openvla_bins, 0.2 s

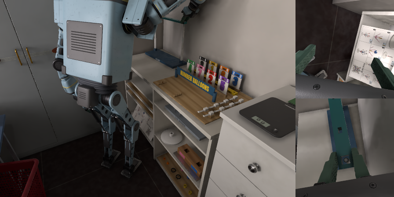R 263 -563 1425, -31 39 87, 84 -32 44, 28. L -449 81 1716, 48 45 75, 71 -70 -3, 110. Base. Camera 1435, -3 -84 -55

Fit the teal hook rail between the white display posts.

128 139 135 128 128 128 0 128 128 128 128 128 128 255 128 128 128
